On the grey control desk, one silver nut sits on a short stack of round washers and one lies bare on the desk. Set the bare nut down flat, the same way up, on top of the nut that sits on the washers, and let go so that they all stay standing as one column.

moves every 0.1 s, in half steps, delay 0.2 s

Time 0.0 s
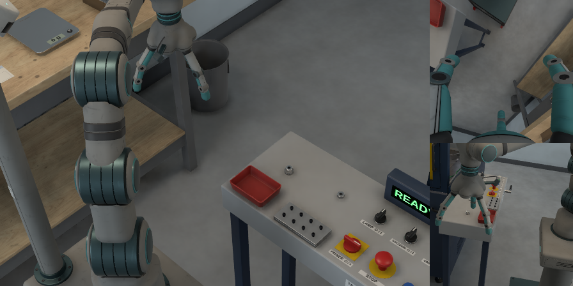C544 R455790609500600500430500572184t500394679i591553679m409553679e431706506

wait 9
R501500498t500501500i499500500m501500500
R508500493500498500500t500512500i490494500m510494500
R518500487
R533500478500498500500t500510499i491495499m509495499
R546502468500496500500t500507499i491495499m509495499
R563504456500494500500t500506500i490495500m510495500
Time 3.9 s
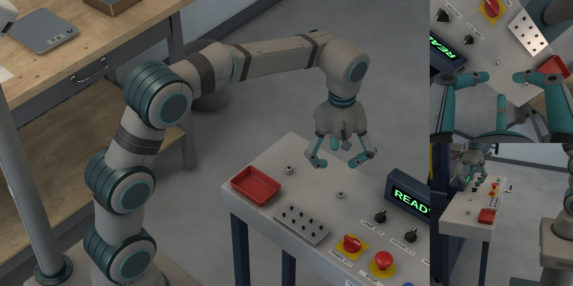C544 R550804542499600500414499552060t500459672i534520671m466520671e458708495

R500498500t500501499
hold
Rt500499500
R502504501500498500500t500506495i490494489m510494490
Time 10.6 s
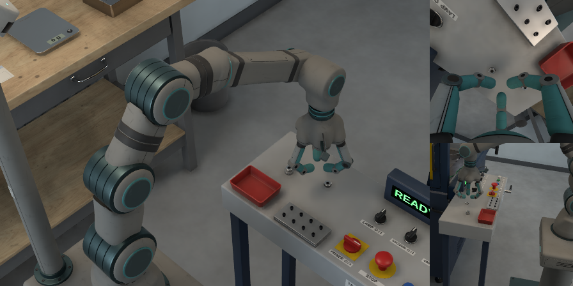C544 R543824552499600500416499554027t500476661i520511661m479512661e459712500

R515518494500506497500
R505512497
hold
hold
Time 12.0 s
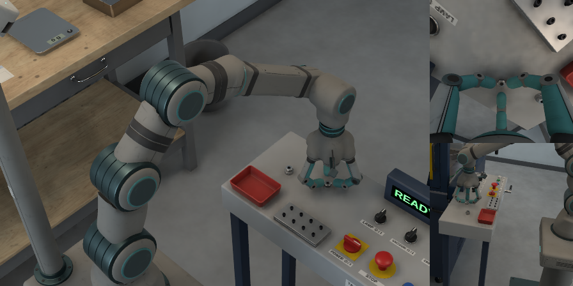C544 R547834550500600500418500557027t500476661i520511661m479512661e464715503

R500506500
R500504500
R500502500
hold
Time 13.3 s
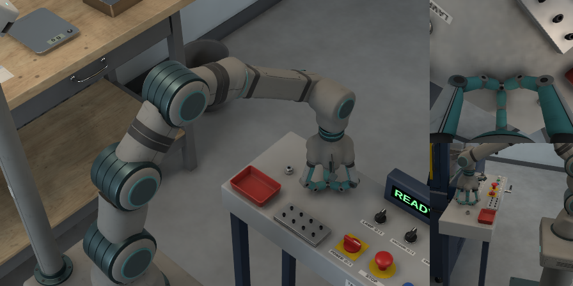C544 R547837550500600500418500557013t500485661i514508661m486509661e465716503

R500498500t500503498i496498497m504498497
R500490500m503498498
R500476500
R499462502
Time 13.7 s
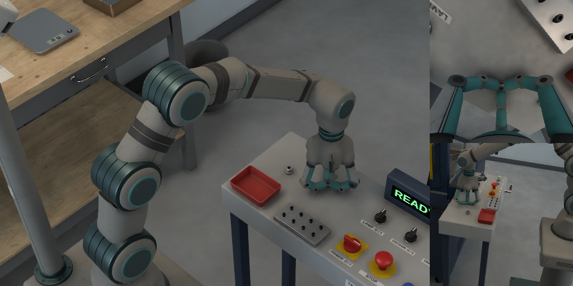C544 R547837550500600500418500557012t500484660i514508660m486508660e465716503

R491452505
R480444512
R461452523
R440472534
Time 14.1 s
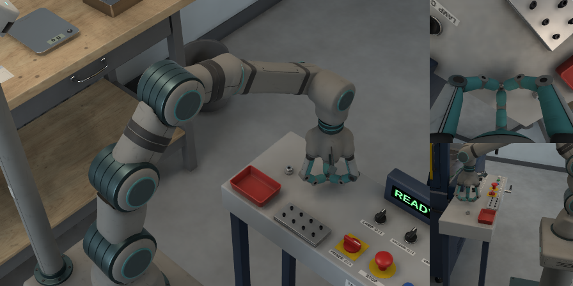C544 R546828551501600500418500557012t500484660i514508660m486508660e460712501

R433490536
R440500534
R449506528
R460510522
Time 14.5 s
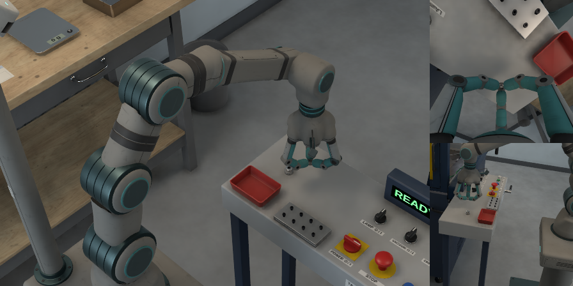C544 R533822558501600500418501557012t500485660i514508660m486508660e453709499

R472508516
R483506512
R491504505
hold
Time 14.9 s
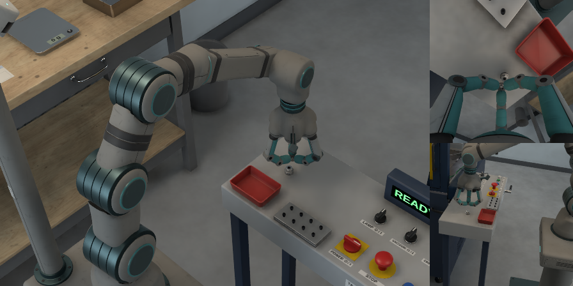C544 R525824562501600500418501557012t500485660i514508660m486508660e450709500

R500500500502500501500
hold
hold
R500506500
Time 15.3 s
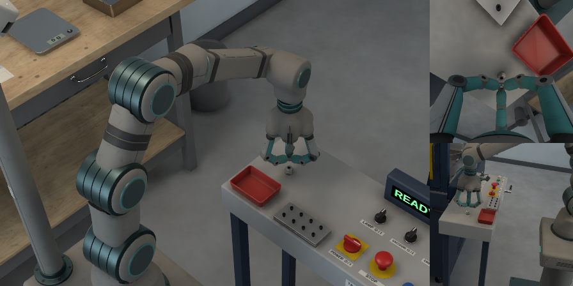C544 R524825563500600500418500557012t500485660i514508660m486508660e450709500

R500514500
R500520500
R500522500
R498522499
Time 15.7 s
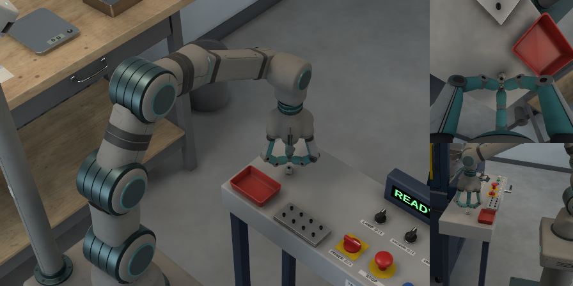C544 R524827563500600500418500557012t500485660i514508660m486508660e451710501

R498518499
R500514500
R500510500
R500506500
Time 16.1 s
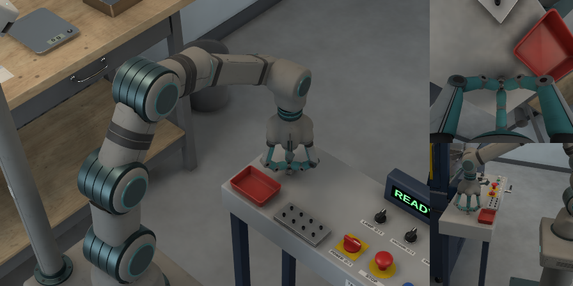C544 R524831563500600500418500557012t500485660i514508660m486508660e452711502

R500504500
hold
hold
R500500500
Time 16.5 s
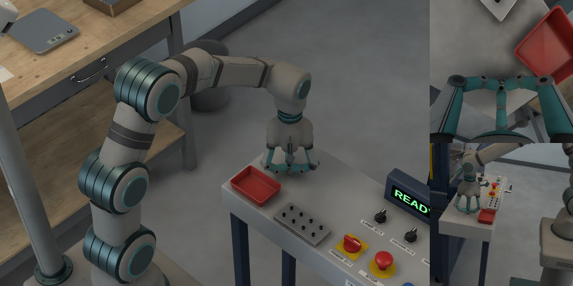C544 R524833563500600500418500557012t500485660i514508660m486508660e452711502

hold
hold
Rt500501499i498499499m502499499
Rt500499500i499500500m501500500
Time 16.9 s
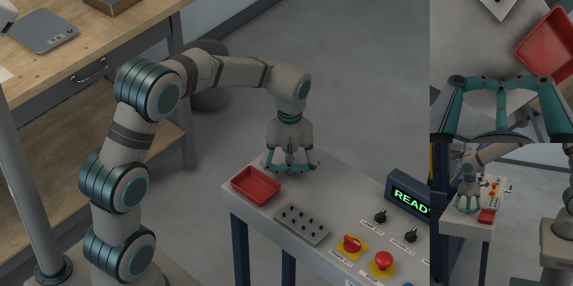C544 R524833563500600500418500557013t500484660i514508660m486508660e452711502

Rt500498500i502501500m498501500
Rt500496500i504502500m496502500
Rt500493500i506504500m494504500
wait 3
R500496500t500499501
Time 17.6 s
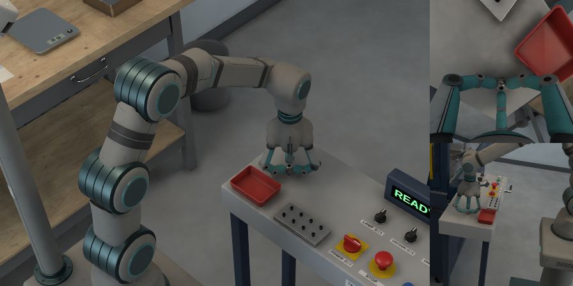C544 R524833563500600500418500557027t500477660i520512660m480512660e452711502

R500488500
R500476500t500491500i508504500m492504500
R500462500
R500446500t500494500
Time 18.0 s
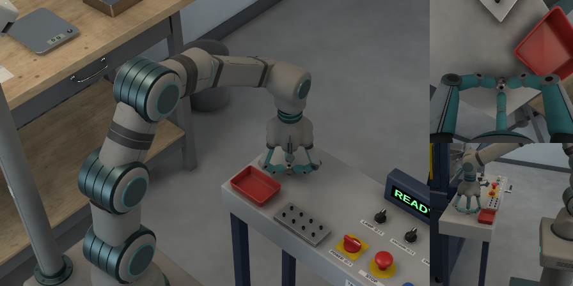C544 R524831563500600500418500557029t500475661i521512660m479512660e452710501

R500434500
R500430500
R500434500
R500448500
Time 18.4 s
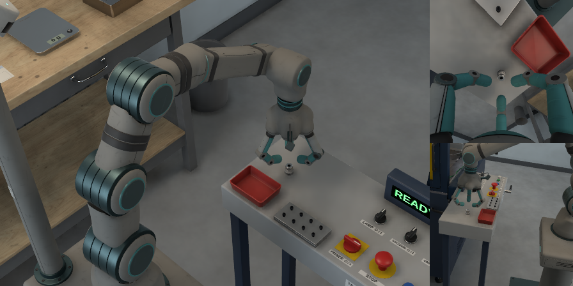C544 R524819563500600501418500557045t500467661i528516660m472516660e448707497

R500466500
R500482500
hold
R502498501
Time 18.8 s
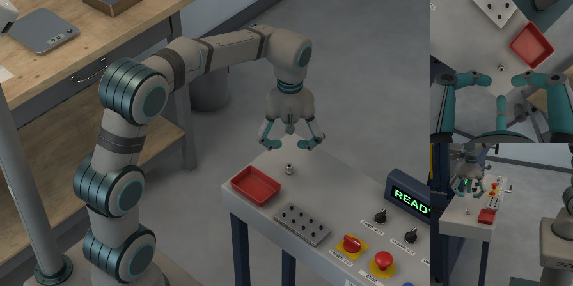C544 R524809563500600501418500557046t500467661i528516660m472516660e447706495

hold
hold
hold
hold
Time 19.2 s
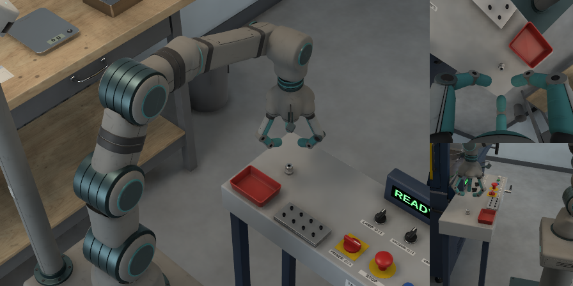C544 R524808563500600500418500557046t500467661i528516660m472516660e447706495

hold
hold
hold
hold
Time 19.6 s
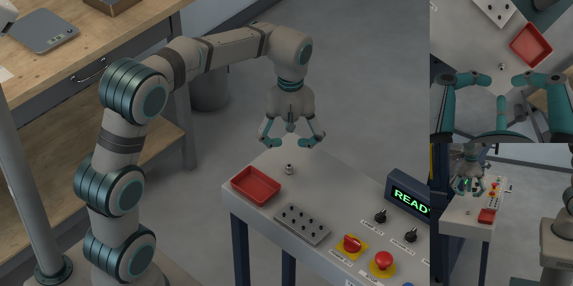C544 R524808563500600500418500557046t500467661i528516660m472516660e447706495

hold
hold
hold
hold
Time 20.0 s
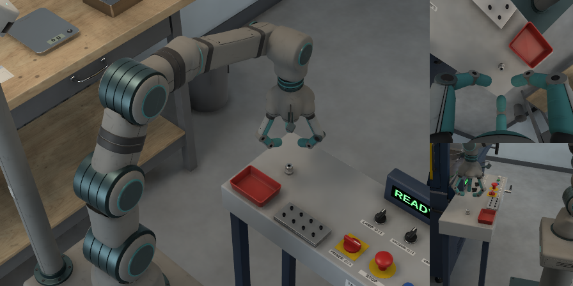C544 R524808563500600500418500557046t500467661i528516660m472516660e447706495

done
